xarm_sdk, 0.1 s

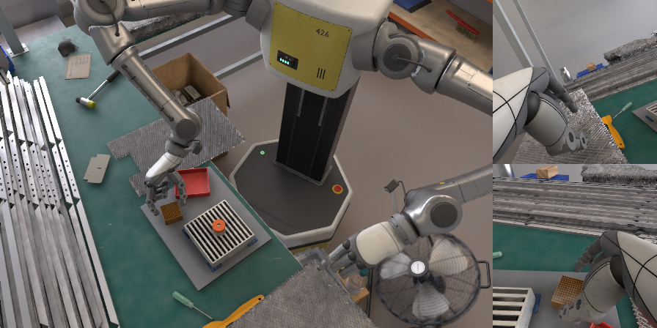R 606 -134 56, 32 44 -84, 80 -59 0, 37, tips 13 14 134, 16 88 135, 7 47 80, -11 44 71. L 598 305 218, 32 -41 -85, -82 33 -47, 22, tips 14 -24 134, 17 -78 136, 7 -47 80, -11 -43 71. Base. Camera 977 303 1026, -51 -28 -82, -51 86 2
right.set_servo_cartesian([606.1, -134.4, 55.7, 180.0, -33.0, 53.5])
right.set_gripper_position(307)
right.move_thumb(12.5, 13.7, 134.2)
right.move_index(16.2, 87.9, 135.5)
right.move_middle(6.8, 46.8, 80.1)
right.move_ring(-10.6, 43.5, 70.8)
left.set_servo_cartesian([598.2, 305.0, 218.4, -151.2, -13.4, -118.9])
left.set_gripper_position(182)
left.move_thumb(14.2, -23.9, 134.0)
left.move_index(16.7, -77.6, 135.5)
left.move_middle(7.0, -47.0, 80.1)
left.move_ring(-10.9, -43.3, 71.2)
base.move(0.0, 0.0, 0.0)

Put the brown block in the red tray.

right.set_servo_cartesian([606.2, -133.1, 42.9, 179.9, -33.1, 53.5])
right.set_gripper_position(310)
right.move_thumb(12.1, 13.5, 134.2)
right.move_index(16.3, 88.4, 135.5)
right.move_middle(6.8, 46.8, 79.5)
right.move_ring(-10.6, 43.5, 70.9)
left.set_servo_cartesian([597.8, 304.7, 219.2, -151.1, -13.4, -118.9])
left.set_gripper_position(186)
left.move_thumb(14.0, -24.0, 134.0)
left.move_index(16.6, -77.1, 135.6)
left.move_middle(6.2, -47.1, 79.8)
left.move_ring(-10.9, -43.3, 71.3)
base.move(0.0, -0.1, 0.0)
